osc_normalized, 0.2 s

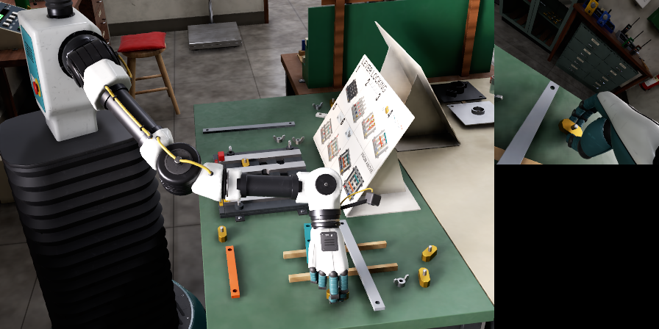R 297 -771 17, 0 -1 -100, -48 -88 1, 15, tips 15 31 124, 24 62 126, 6 61 126, -9 40 59, -21 40 53. Base. Camera -268 -1506 877, 39 77 -51, 87 -48 -5

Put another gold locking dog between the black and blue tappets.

[0.007, 0.036, 0.084, 0.000, 0.000, 0.000, 0.99, 0.000, 0.000, 0.000, 0.000, 0.000, 0.000, 0.000, 0.000, 0.000, 0.000, 0.006, -0.009, 0.000, 0.000, 0.000, 0.000, 0.000, 0.000]
